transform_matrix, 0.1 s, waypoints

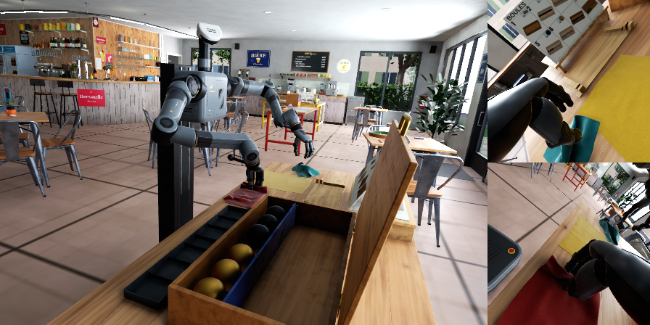R 405 -157 15, 0 1 -100, 2 100 1, 1, tips 17 41 121, 24 57 123, 6 60 123, -13 57 121. L 558 180 123, 0 0 -100, -93 37 0, 44, tips 17 -16 123, 26 -77 125, 6 -77 125, -15 -77 121. Base. Camera 848 -1445 495, -34 90 -26, 93 37 6
right matrix: -1.000 0.022 0.005 0.405 0.022 1.000 0.009 -0.157 -0.005 0.009 -1.000 0.015; gripper: 0.001; thumb: 0.017 0.041 0.121; index: 0.024 0.057 0.123; middle: 0.006 0.060 0.123; ring: -0.013 0.057 0.121
left matrix: -0.365 -0.931 -0.002 0.558 -0.931 0.365 0.003 0.180 -0.002 0.002 -1.000 0.123; gripper: 0.044; thumb: 0.017 -0.016 0.123; index: 0.026 -0.077 0.125; middle: 0.006 -0.077 0.125; ring: -0.015 -0.077 0.121
base: 0.000 0.000 0.000

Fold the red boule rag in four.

right matrix: -1.000 0.028 -0.004 0.404 0.028 1.000 -0.003 -0.165 0.004 -0.003 -1.000 0.012; gripper: 0.000; thumb: 0.021 0.067 0.108; index: 0.023 0.039 0.116; middle: 0.006 0.051 0.120; ring: -0.013 0.055 0.121
left matrix: -0.365 -0.931 -0.002 0.558 -0.931 0.365 0.003 0.179 -0.002 0.003 -1.000 0.123; gripper: 0.043; thumb: 0.017 -0.017 0.124; index: 0.026 -0.076 0.125; middle: 0.006 -0.076 0.125; ring: -0.016 -0.078 0.121
